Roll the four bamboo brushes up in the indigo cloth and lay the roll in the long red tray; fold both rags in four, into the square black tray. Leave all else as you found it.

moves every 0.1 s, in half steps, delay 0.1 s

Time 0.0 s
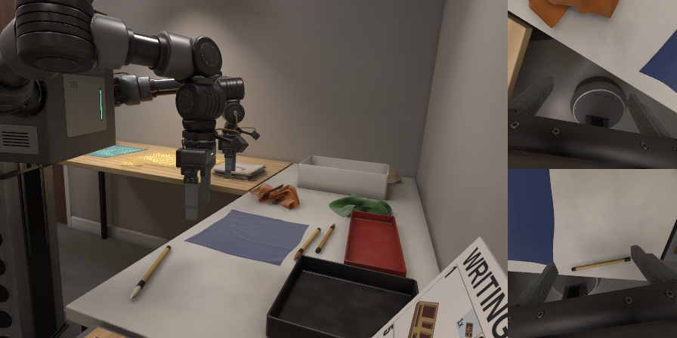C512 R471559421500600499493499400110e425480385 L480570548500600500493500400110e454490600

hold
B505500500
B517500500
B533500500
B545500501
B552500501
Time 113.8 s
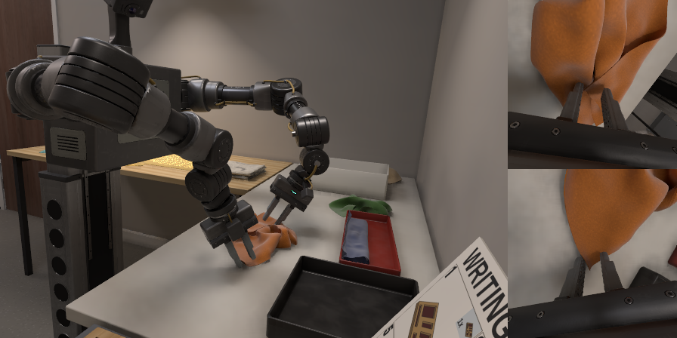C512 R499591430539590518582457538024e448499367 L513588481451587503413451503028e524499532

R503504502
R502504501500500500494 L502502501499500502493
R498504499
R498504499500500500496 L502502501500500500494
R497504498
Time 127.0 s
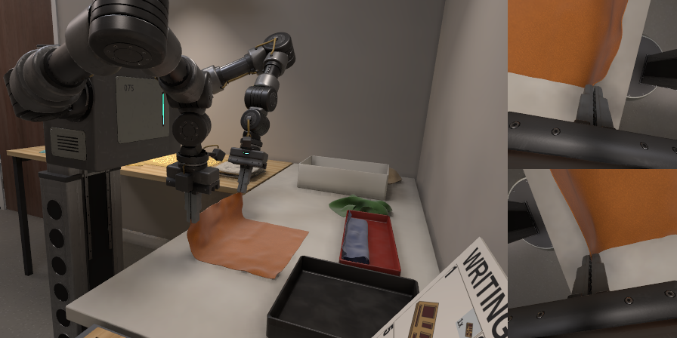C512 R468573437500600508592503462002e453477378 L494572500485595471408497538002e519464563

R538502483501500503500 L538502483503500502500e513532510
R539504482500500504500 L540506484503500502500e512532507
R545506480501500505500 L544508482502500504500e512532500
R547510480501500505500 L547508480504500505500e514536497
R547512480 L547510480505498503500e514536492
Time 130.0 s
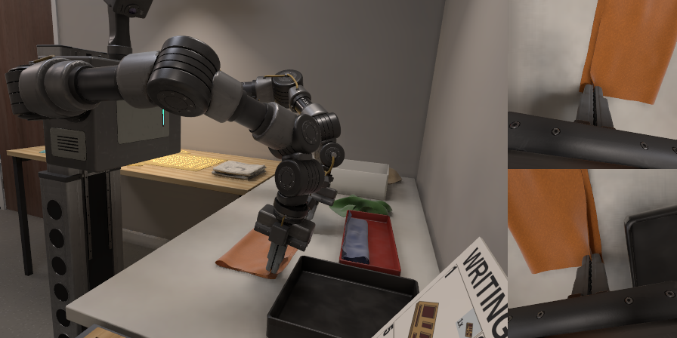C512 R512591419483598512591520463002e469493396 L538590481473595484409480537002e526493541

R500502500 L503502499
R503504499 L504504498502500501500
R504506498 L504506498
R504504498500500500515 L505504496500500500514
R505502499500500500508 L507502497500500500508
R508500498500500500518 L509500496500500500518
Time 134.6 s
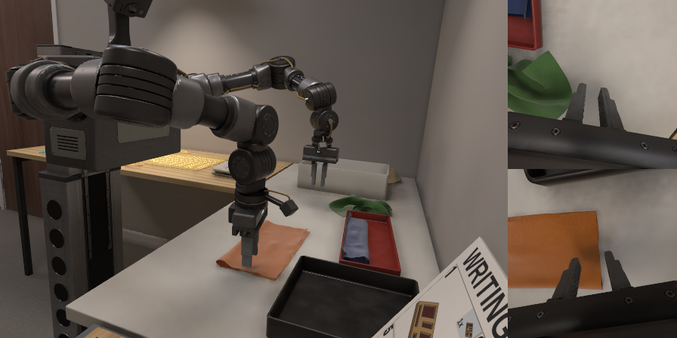C512 R499587422502600509470509405037e456499376 L556571530500600501407500538020e523478576

R495504501500514500500
R495504501500512500500
R497502501500508500503
hold
hold
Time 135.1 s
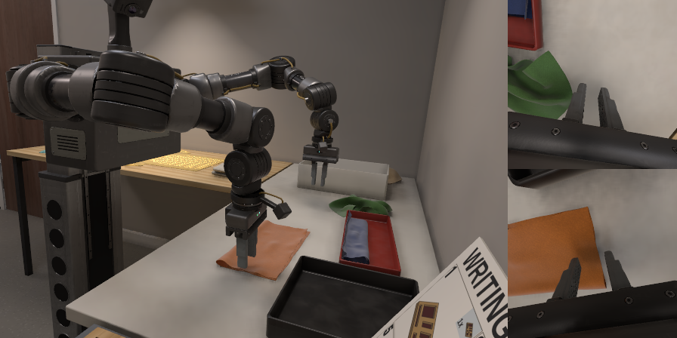C512 R497588423503600509462509408038e455501375 L556571530500600501407500538020e523478576

hold
R500498500500500500496
hold
hold
hold
R500508500
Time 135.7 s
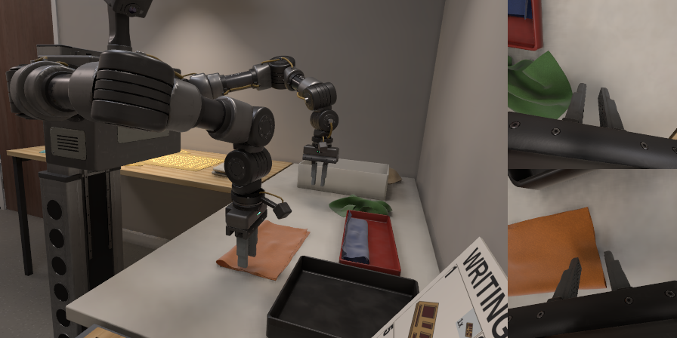C512 R497588423503600509462509408036e455500375 L556571530500600501407500538020e523478576

R501514503
R501518503
R499518502500498500497
R500518500
R500516500498500499500
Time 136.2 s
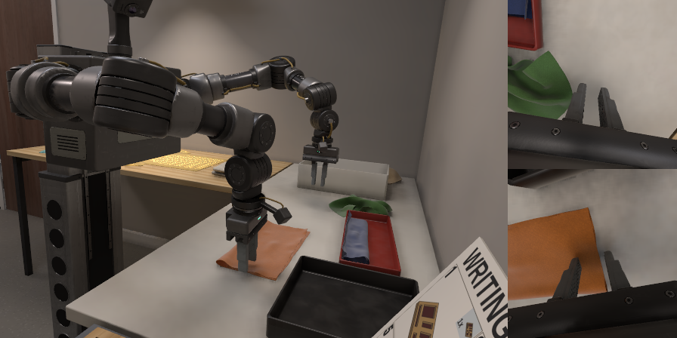C512 R498592423503600509462509408033e456503376 L556571530500600501407500538020e523478576

R500510500
R500506500
R500504500
hold
R500504500
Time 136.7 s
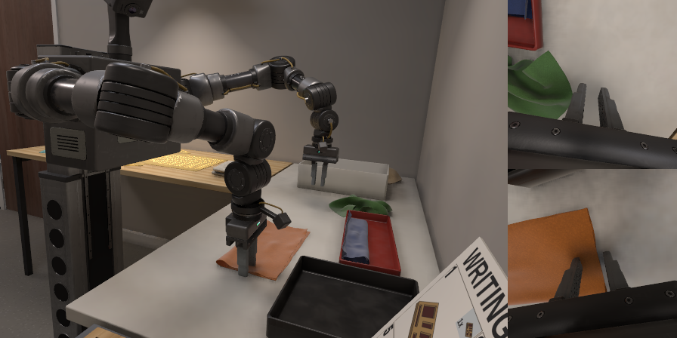C512 R498594423503600508462509408033e456504376 L555571530500600501407500538020e523478576

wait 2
R501504503503500499497
R501504503503500499494
R503502507
R501502505503500499497
R501502505505500499500
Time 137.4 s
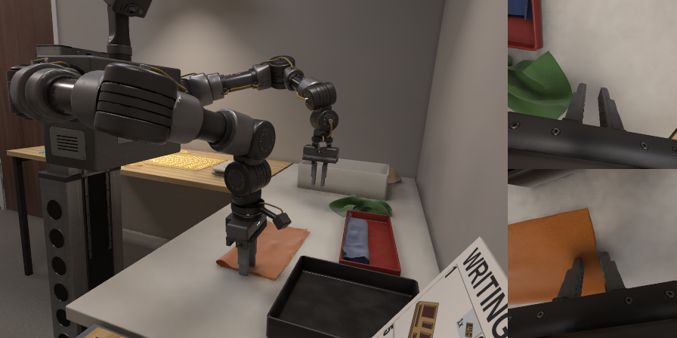C512 R498594423503600509462509408024e456505376 L555571530500600501407500538020e523478576

R500502504505500499497
R501502505504500498500
R501502505504500498496
R502502508505500499500
R501502505505500499497
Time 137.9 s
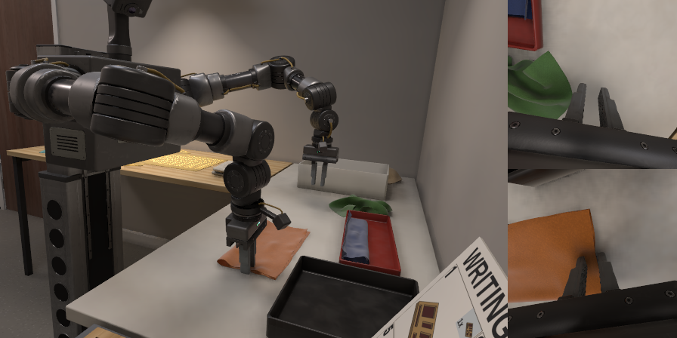C512 R498593424505599512462513408019e455505375 L555571530500600501407500538020e523478576

R501502505507500497500
R501502503507500497497
R501502505508500498500
R502502504508500498497
R501502505509500496500
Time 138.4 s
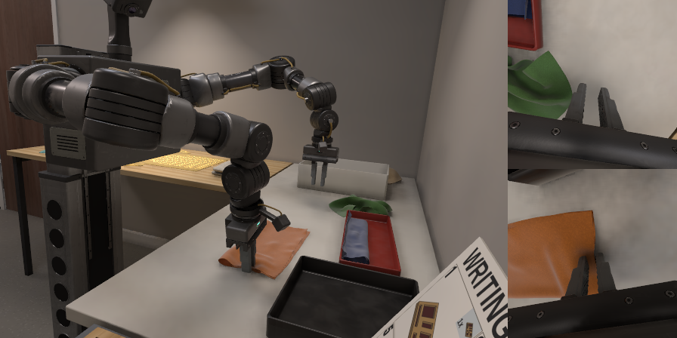C512 R499593425507598517463519409010e453507372 L555571530500600501407500538020e523478576

R501502505508500495497e487502487
R501502505
R502502504503500499500
hold
R500502500500500500497
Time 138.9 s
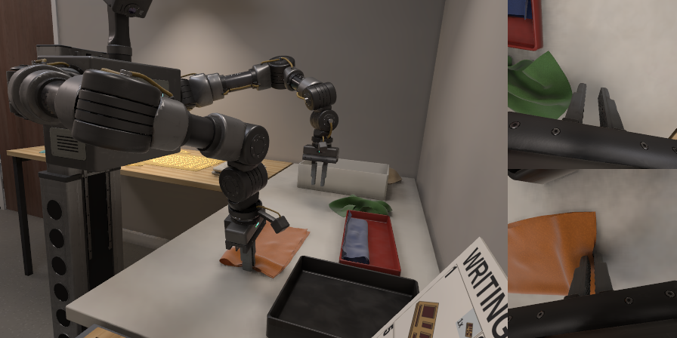C512 R499593426509597522463524410008e451507371 L556571530500600501407500538020e522478576

hold
hold
hold
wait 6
R499502497 L503500488498500499500
R498498496497500501500 L505500477498500496500
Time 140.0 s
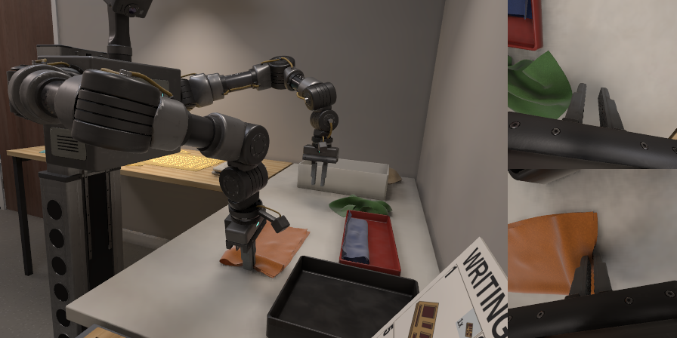C512 R499593426509597522463524410006e451507371 L556571529501600500407500538020e523478576

R497498493 L508502467499500495500
R495498490496500502500 L508504463499498495500
R493498484496500502500 L509504459497498493500
R492500481496500502500 L508502456497500493500
R490502473496500502490 L509502454497498493500
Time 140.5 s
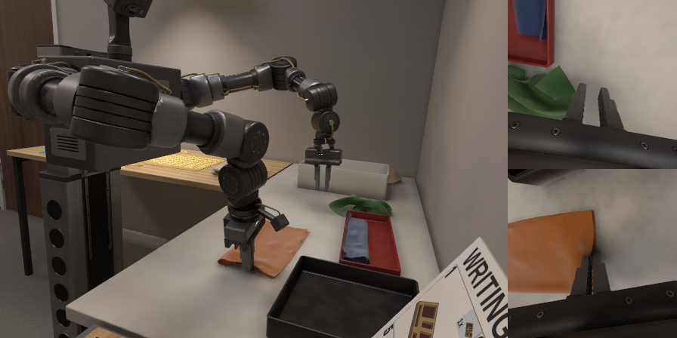C512 R498592424508598520463521409004e450506370 L558572520506600498407506537020e524479569

R487502467496500502500 L511504451497498493500
R484502460495500501500 L513506447497498493500
R480504455 L512504444495498492500
R479504450496500502500 L512504444495498492500
R476502446495500504500 L512504444496498491500e501502456
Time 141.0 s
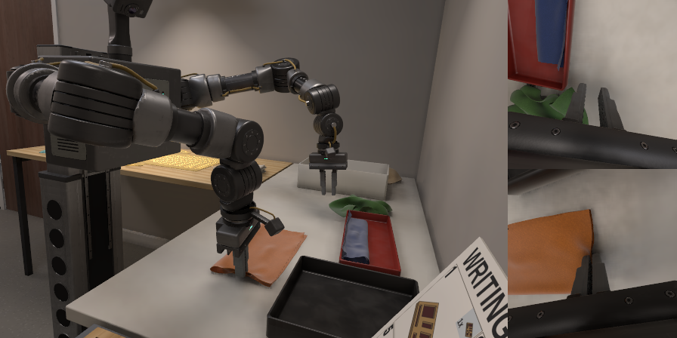C512 R494592414507598517463518409003e445505365 L561573506512599495407513535020e525481560

R476502443495502504500 L514504443496498491500
R475504441495500504500e471488478 L514504443495498492500
R474504438495500501500 L512504444497498493500
R474504438495500501500 L512504444498498492500
R472506439495500504500 L511504446496498491500
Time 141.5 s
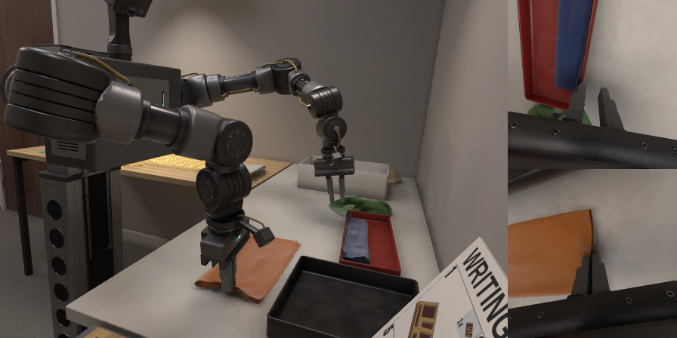C512 R488592399506599513463514408003e436503358 L564574491519598493408520532020e525483547

R472504439495500504500 L510504448495498492500
R474504442 L510506452497498493500
R475504445496500502500 L509506454497498493500
R475504448496500502500 L508504456497500493500
R478506452496500502500e474492485 L508504460497500493500
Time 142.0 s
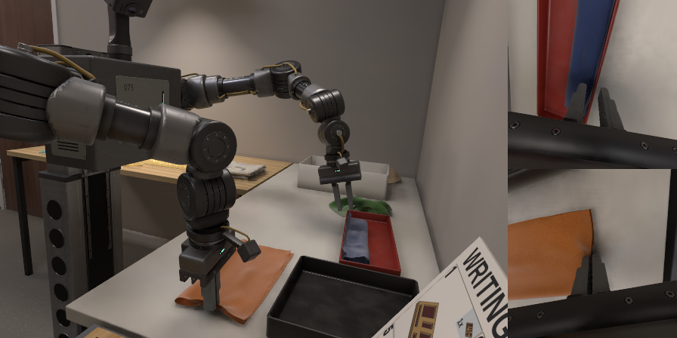C512 R481592384504599510463511408003e427502353 L567575479525596490409527530020e524486537

R482506456496500502500 L507502465496498495500
R484504460496502502500 L508502467498498496500
R486504468 L507502474498500496500
R488504477496500502500 L503504479
R492504486 L502502489499500497500
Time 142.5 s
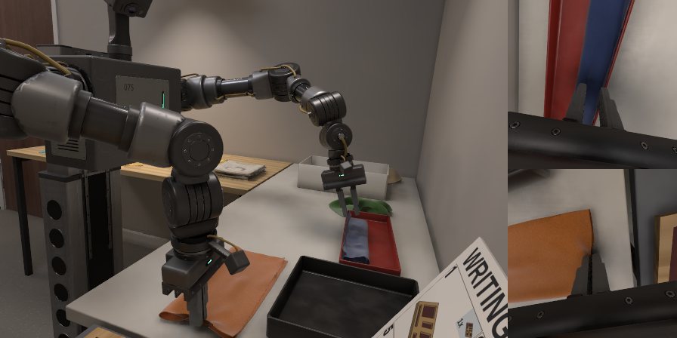C512 R478592376504600508462509408003e422501351 L568576471528595488409531529020e523488531

R497504493499500502500
L500500500
hold
hold
R498506496499494502500
R494504494497488501514
